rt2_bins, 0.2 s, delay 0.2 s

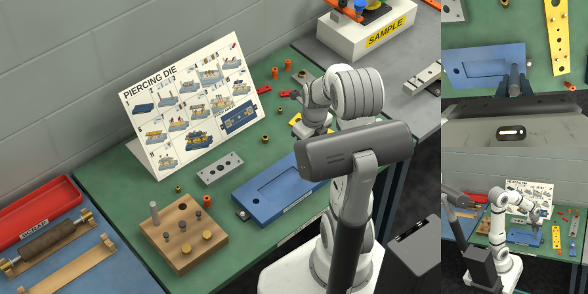R 383 -144 124, 7 1 -100, 9 -100 0, 23. Base. Camera -519 674 1556, 56 -33 -76, -55 -83 -5

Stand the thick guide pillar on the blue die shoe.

0 128 128 119 128 128 128 222 128 128 128
